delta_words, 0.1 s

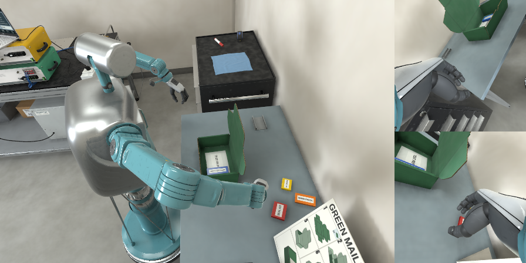R 145 883 500, -1 100 0, 54 0 84, 49, tips 15 14 125, 21 79 126, 4 79 126. L -183 871 1134, 0 100 0, -93 0 38, 23, tips 15 -28 124, 21 -66 125, 4 -66 125. Base. Camera 988, -7 70 71, 100 9 0

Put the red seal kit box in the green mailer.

R right 40 up 2 away 1 tipaway 0 open 1t499499500m500500500 L right 0 tipaway 0 open 1t500500500i500500501m500500500 B500500500
